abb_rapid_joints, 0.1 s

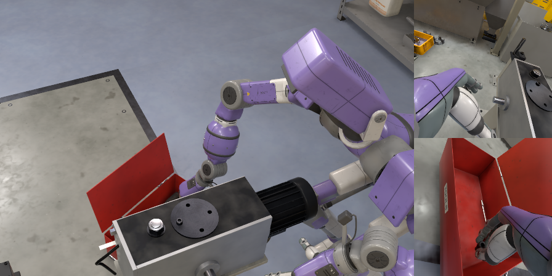R joints 86 56 -112 72 3 -31 109, 425 -438 131, -24 -14 -96, 93 -30 -19, 7, tips 15 36 124, 24 59 125, 6 57 125, -10 43 56. L joints 59 71 11 144 80 -75 96, 489 177 676, 7 -74 -67, -91 -33 27, 96, tips 15 12 123, 21 -106 124, 4 -106 125, -13 -107 122. Torso joints 4. Camera 959 648 1690, -33 -62 -71, -90 43 4
T_ROB_R: MoveAbsJ [86.3,55.6,-111.7,71.7,2.9,-31.3,108.9], vmax, fine, tool0;
T_ROB_R: g_MoveTo 7.1;
T_ROB_R: Set_thumb [14.7,35.7,124.1];
T_ROB_R: Set_index [23.9,58.8,125.3];
T_ROB_R: Set_middle [5.7,56.8,124.9];
T_ROB_R: Set_ring [-9.9,42.7,56.1];
T_ROB_L: MoveAbsJ [58.6,71.0,10.7,144.1,80.4,-74.8,95.5], vmax, fine, tool0;
T_ROB_L: g_MoveTo 96.0;
T_ROB_L: Set_thumb [15.0,12.0,123.1];
T_ROB_L: Set_index [21.1,-105.6,124.2];
T_ROB_L: Set_middle [3.9,-106.2,125.3];
T_ROB_L: Set_ring [-12.6,-106.9,121.5];
Set_torso [4.3];

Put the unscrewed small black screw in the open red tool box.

T_ROB_R: MoveAbsJ [81.0,47.7,-110.0,55.0,0.8,-23.9,113.2], vmax, fine, tool0;
T_ROB_R: g_MoveTo 0.0;
T_ROB_R: Set_thumb [15.8,46.8,120.7];
T_ROB_R: Set_index [22.7,51.4,122.3];
T_ROB_R: Set_middle [6.4,52.1,122.4];
T_ROB_R: Set_ring [-9.9,42.8,56.1];
T_ROB_L: MoveAbsJ [58.5,71.0,10.7,144.1,80.4,-74.8,95.5], vmax, fine, tool0;
